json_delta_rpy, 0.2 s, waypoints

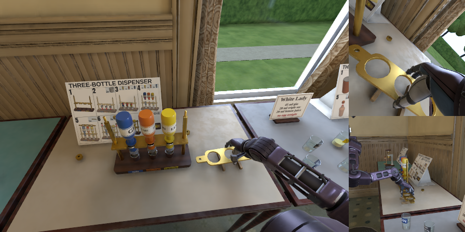R 365 -400 53, 0 0 -100, 96 -29 0, 64, tips 14 5 107, 22 81 106, -1 82 110, -8 34 55, -18 32 50. Base. Head -23 43. Camera 126 -36 619, 67 -28 -68, -39 -92 0

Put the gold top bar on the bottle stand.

{"arm": {"position": {"x": -0.6, "y": 0.3, "z": 24.6}, "rotation": {"roll": -0.5, "pitch": 0.2, "yaw": 0.0}, "grip": 0.61, "thumb": {"thumb_x": 2.1, "thumb_y": 35.4, "thumb_z": -4.4}, "index": {"index_x": -1.2, "index_y": -20.7, "index_z": 1.0}, "middle": {"middle_x": 0.1, "middle_y": -12.6, "middle_z": -0.2}, "ring": {"ring_x": -0.4, "ring_y": -0.5, "ring_z": -0.8}, "little": {"little_x": 0.5, "little_y": 0.0, "little_z": -0.6}}, "base": {"forward": -0.3, "left": 0.0, "turn_left": 0.0}, "head": {"pan": 0.6, "tilt": -0.1}}
